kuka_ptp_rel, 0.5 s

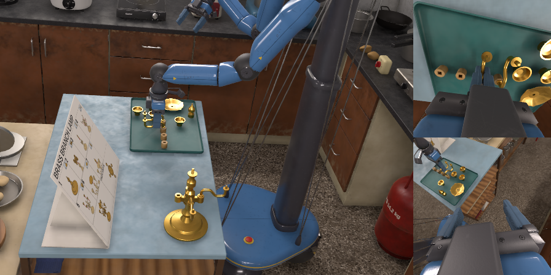R joints 50 0 117 52 -109 -71, 417 -363 264, 55 50 -67, 67 -74 0, 94. L joints -12 22 60 0 -83 13, 549 114 42, 0 0 -100, 1 -100 0, 8. Torso joints 842. Base. Camera 640 1757 1126, -15 -81 -56, -99 10 12

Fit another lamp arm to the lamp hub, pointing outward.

R: PTP_REL {A1 -0.12, A2 -0.03, A3 0.07, A4 -0.06, A5 0.05, A6 0.08}
L: PTP_REL {A1 5.91, A2 -3.81, A3 15.29, A4 -0.32, A5 -11.05, A6 -5.93}
L: GRIP(5.1)
